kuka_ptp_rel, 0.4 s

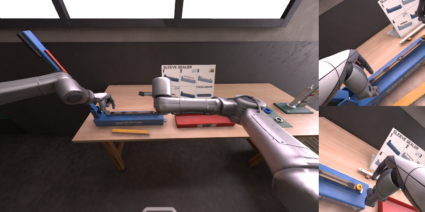R joints 72 33 -68 117 38 -99 97, 631 5 138, 7 5 -100, 99 -12 6, 14, tips 16 29 122, 18 72 124, 7 47 80, -11 43 71. L joints 67 84 -66 111 -106 48 -135, 597 282 134, 3 -13 -99, -99 15 -5, 23, tips 14 -23 134, 17 -78 135, 7 -47 80, -11 -44 71. Torso joints 704. Base. Head 0 40. Camera 141 2 552, 76 0 -65, 0 -100 0

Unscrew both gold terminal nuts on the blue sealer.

R: PTP_REL {A1 3.29, A2 -4.10, A3 -0.87, A4 -5.96, A5 5.61, A6 -4.06, A7 3.82}
R: GRIP(13.7)
L: PTP_REL {A1 1.36, A2 -1.42, A3 -1.20, A4 -8.07, A5 5.01, A6 2.52, A7 -14.63}
L: GRIP(22.9)
SET_torso({t1 -1.2})
